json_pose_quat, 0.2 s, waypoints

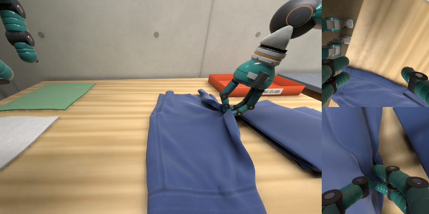R 415 -338 58, 14 20 -97, -55 -80 -24, 0, tips 0 -6 145, 12 4 147, -12 5 147. L 375 76 242, 0 0 -100, 100 5 0, 69, tips 0 44 146, 12 -43 147, -12 -42 146. Base. Head -20 32. Camera 192 -31 264, 80 -29 -53, -34 -94 0
{"right": {"position": [0.415, -0.338, 0.058], "rotation": [0.116, -0.948, 0.296, -0.036], "gripper": 0.000, "thumb": [0.000, -0.006, 0.145], "index": [0.012, 0.004, 0.147], "middle": [-0.012, 0.005, 0.147]}, "left": {"position": [0.375, 0.076, 0.242], "rotation": [0.000, -0.689, -0.725, 0.002], "gripper": 0.069, "thumb": [0.000, 0.044, 0.146], "index": [0.012, -0.043, 0.147], "middle": [-0.012, -0.042, 0.146]}, "base": [0.000, 0.000, 0.000], "head": [-0.349, 0.559]}

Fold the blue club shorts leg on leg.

{"right": {"position": [0.412, -0.345, 0.047], "rotation": [0.163, -0.941, 0.293, -0.051], "thumb": [0.000, 0.025, 0.125], "index": [0.012, -0.022, 0.132], "middle": [-0.012, -0.019, 0.133]}, "left": {"gripper": 0.070, "thumb": [0.000, 0.044, 0.145], "middle": [-0.012, -0.043, 0.146]}}
